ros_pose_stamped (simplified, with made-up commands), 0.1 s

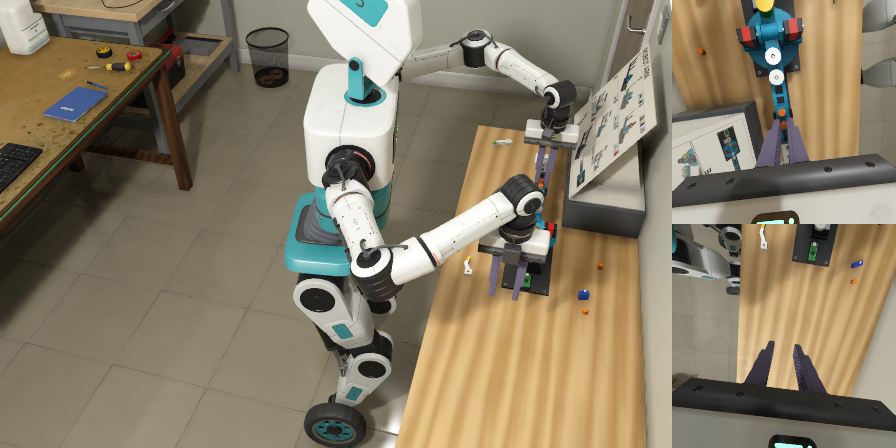R 400 -420 1064, 0 0 -100, 98 -17 0, 35. L 539 82 979, 0 0 -100, -99 17 0, 12. Base. Camera 211 -1396 2110, -12 74 -67, 99 13 -4
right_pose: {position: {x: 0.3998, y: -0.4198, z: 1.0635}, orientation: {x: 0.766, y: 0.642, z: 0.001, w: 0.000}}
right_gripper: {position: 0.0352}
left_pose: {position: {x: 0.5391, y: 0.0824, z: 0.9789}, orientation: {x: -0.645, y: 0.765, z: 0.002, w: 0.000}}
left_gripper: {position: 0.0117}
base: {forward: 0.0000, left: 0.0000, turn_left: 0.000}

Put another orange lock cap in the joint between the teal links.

right_pose: {position: {x: 0.3997, y: -0.4197, z: 1.0639}, orientation: {x: 0.766, y: 0.643, z: 0.002, w: 0.000}}
left_pose: {position: {x: 0.5392, y: 0.0823, z: 0.9801}, orientation: {x: -0.645, y: 0.764, z: 0.001, w: 0.001}}
left_gripper: {position: 0.0357}
base: {forward: -0.0001, left: 0.0000, turn_left: 0.000}
